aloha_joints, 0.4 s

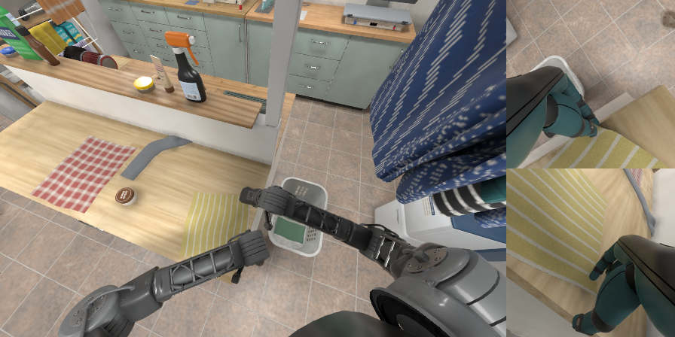R joints -2 29 -29 124 10 -73 -5, 422 -156 26, 13 -28 -95, 77 64 -8, 36, tips 15 12 124, 15 82 126, 6 44 74, -10 40 66. L joints 53 13 -97 113 50 -91 -39, 268 -21 14, 47 39 -79, 61 51 61, 0, tips 10 -44 125, 17 -51 125, 6 -45 63, -11 -43 56. Torso joints 755. Base. Camera 217 -34 722, 42 -26 -87, -52 -86 0
[0.921, 0.236, -1.694, 1.964, 0.875, -1.583, -0.680, 0.00, 0.010, -0.044, 0.125, 0.017, -0.051, 0.125, 0.006, -0.045, 0.063, -0.011, -0.043, 0.056, -0.042, 0.511, -0.506, 2.172, 0.180, -1.271, -0.093, 0.37, 0.015, 0.012, 0.124, 0.015, 0.082, 0.126, 0.006, 0.044, 0.074, -0.010, 0.040, 0.066, 0.755, 0.000, 0.000, 0.000]

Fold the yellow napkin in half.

[0.920, 0.237, -1.694, 1.967, 0.875, -1.583, -0.678, 0.00, 0.017, -0.064, 0.118, 0.020, -0.032, 0.116, 0.006, -0.045, 0.063, -0.011, -0.044, 0.056, -0.057, 0.511, -0.514, 2.144, 0.164, -1.228, -0.090, 0.38, 0.015, 0.012, 0.125, 0.015, 0.082, 0.126, 0.006, 0.044, 0.074, -0.010, 0.040, 0.066, 0.755, 0.000, 0.000, 0.000]
